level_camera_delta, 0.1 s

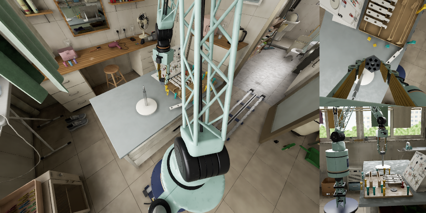R 27 554 713, 2 100 1, 79 -1 -61, 56. Base. Camera 1643, 0 79 61, 100 0 0

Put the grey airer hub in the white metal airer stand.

R449473477498497502490 B500500500
